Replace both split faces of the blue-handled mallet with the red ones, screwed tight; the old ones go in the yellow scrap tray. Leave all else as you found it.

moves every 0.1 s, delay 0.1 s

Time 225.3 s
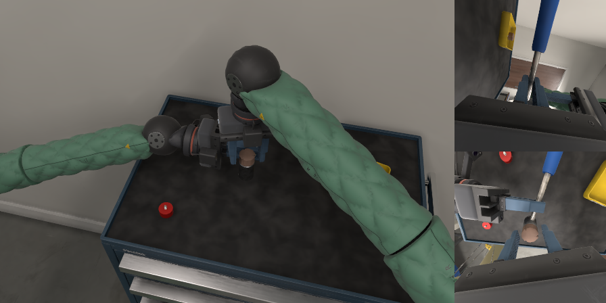C551 R509667380499600498599502512046e582649286 L517674391597500476501400501010e342709395

R498498500500529500500
R499498500500532500500
R499498499500533499500
R499498499500533499500
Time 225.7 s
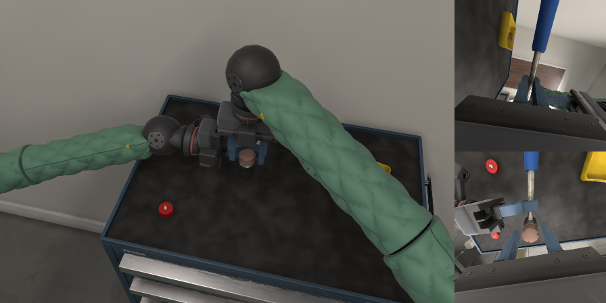C551 R509667380498600499596502473046e582649286 L517674391597500476501400501010e342709395

R498498499500533500500
R498498500500533500500
R498499500500532500500
R498498500500532500500 L499497499
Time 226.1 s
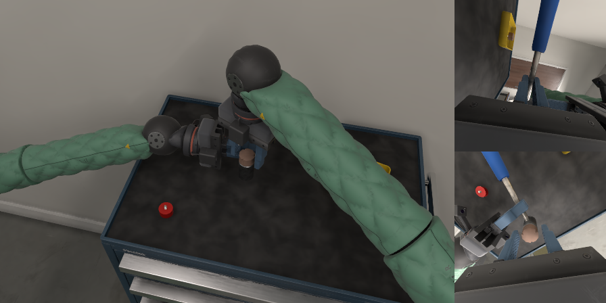C551 R508667380498600500573501432046e582649286 L517674391597500476501400501010e342709395

R499498499500532500500
R499498499500533500500
R499498499500533500500
R498498499500532500500
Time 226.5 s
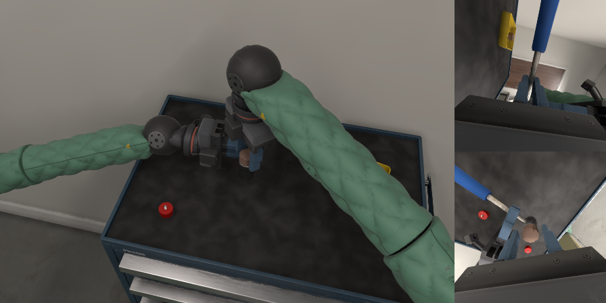C551 R508667381498600500535501406046e582650286 L517674391597500476501400501010e343709395

R498498499500532499500
R498498499500533499500
R498498500501533500500
R498498500501532500500
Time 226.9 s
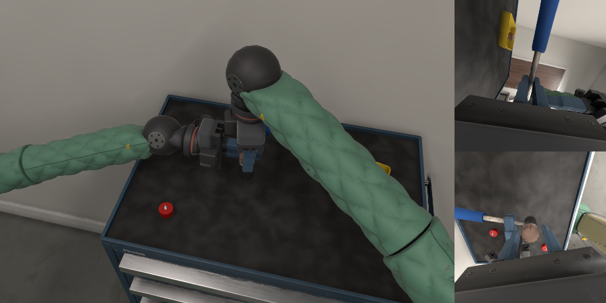C551 R508667381499600501489501401046e582650286 L517674391597500476501400501010e343709395

R499498499500533500500
R499498499500532500500
R499499499500532500500
R498498499500533500500
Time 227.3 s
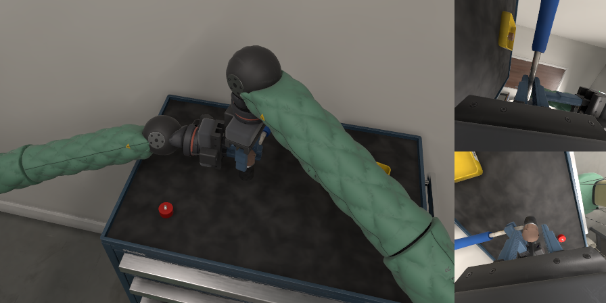C551 R508667382499600502446501416046e582650286 L517674391597500476501400501010e343709395

R498498499500533500500
R498498500500533500500
R498499500500533499500
R498498499500533499500
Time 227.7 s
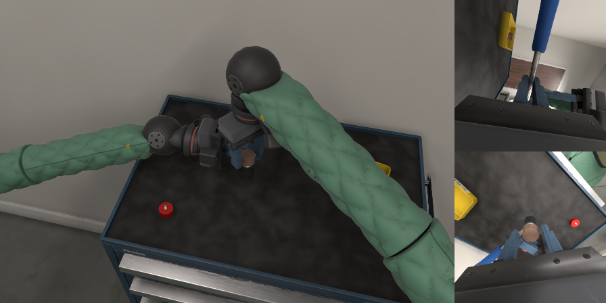C551 R508667383500600502414501449046e582650286 L517674391597500476501400501010e343709395

R498498499500532500500
R499498499500525500500
R499498499500513500500
hold
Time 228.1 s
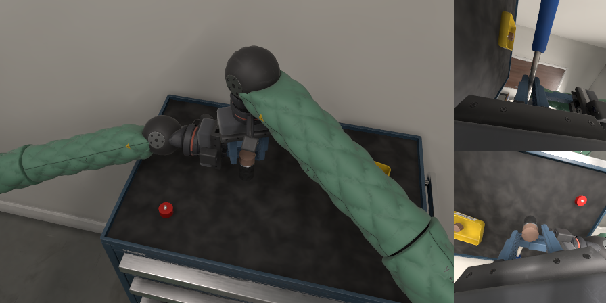C551 R509667383501600501401501487046e582650286 L517674391597500476501400501010e343709395

R498498499
hold
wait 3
R498498499500500500496
hold
